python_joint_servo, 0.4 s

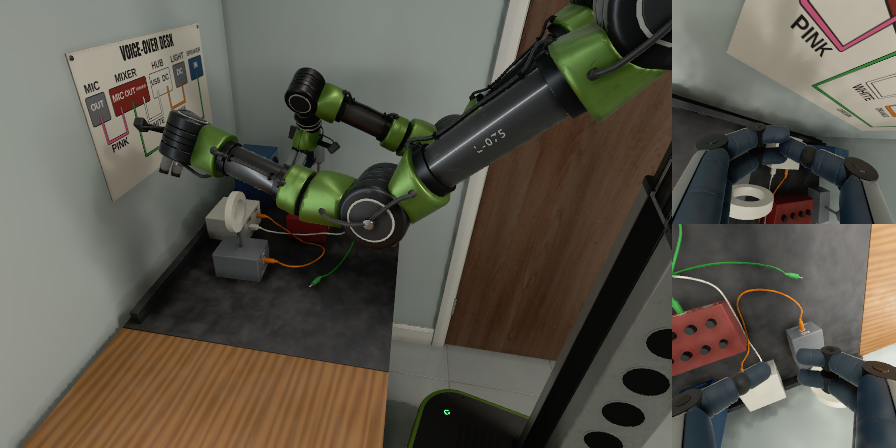R joints -19 30 83 -30 -109 -83, 640 -58 235, 13 23 -96, -9 97 22, 24, tips 0 -21 129, 12 20 130, -12 20 131. L joints 2 36 68 65 -52 91, 846 132 326, 66 -26 -70, 30 -77 57, 0, tips 0 4 129, 12 -4 130, -12 -3 130. Torso joints 717. Base. Camera 192 722 688, 34 -77 -54, -91 -41 2
right.servo_j([-0.332, 0.519, 1.440, -0.529, -1.905, -1.448])
right.gripper.move(0.024)
right.move_thumb(0.000, -0.021, 0.129)
right.move_index(0.012, 0.020, 0.130)
right.move_middle(-0.012, 0.020, 0.131)
left.servo_j([0.037, 0.630, 1.188, 1.135, -0.911, 1.584])
left.gripper.move(0.000)
left.move_thumb(0.000, 0.004, 0.129)
left.move_index(0.012, -0.004, 0.130)
left.move_middle(-0.012, -0.003, 0.130)
torso.move(0.717)
base.move(0.000, 0.000, 0.000)

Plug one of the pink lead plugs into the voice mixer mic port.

right.servo_j([-0.328, 0.518, 1.447, -0.528, -1.906, -1.452])
right.move_middle(-0.012, 0.019, 0.130)
left.servo_j([0.033, 0.629, 1.194, 1.130, -0.910, 1.590])
left.move_thumb(0.000, 0.003, 0.128)
left.move_index(0.012, -0.002, 0.129)
left.move_middle(-0.012, -0.002, 0.130)
base.move(-0.005, -0.042, -0.106)
